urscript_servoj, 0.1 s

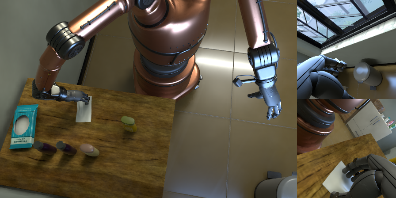R joints 78 62 -21 71 -141 -69 6, 78 -572 17, 0 1 -100, 51 86 1, 41, tips 13 13 104, 17 66 105, 3 66 105, -10 67 102. L joints -48 62 -39 79 -4 21 31, 607 -63 292, 0 0 -100, -100 0 0, 81, tips 13 10 103, 18 -89 104, 3 -89 105, -11 -90 102. Torso joints 189. Camera 628 -536 1131, -30 19 -93, 58 81 -2
servoj([1.3602, 1.0828, -0.3652, 1.2376, -2.4634, -1.2077, 0.1062]) # right
rq_move(126) # right
set_thumb([0.013, 0.013, 0.104]) # right
set_index([0.017, 0.066, 0.105]) # right
set_middle([0.003, 0.066, 0.105]) # right
set_ring([-0.010, 0.067, 0.102]) # right
servoj([-0.8444, 1.0814, -0.6739, 1.3807, -0.0641, 0.3726, 0.5491]) # left
rq_move(0) # left
set_thumb([0.013, 0.010, 0.103]) # left
set_index([0.018, -0.089, 0.104]) # left
set_middle([0.003, -0.089, 0.105]) # left
set_ring([-0.011, -0.090, 0.102]) # left
set_torso([0.189])

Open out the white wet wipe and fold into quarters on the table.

servoj([1.3583, 1.0899, -0.3664, 1.2355, -2.4602, -1.1956, 0.1047]) # right
rq_move(124) # right
set_thumb([0.013, 0.012, 0.104]) # right
set_middle([0.004, 0.066, 0.105]) # right
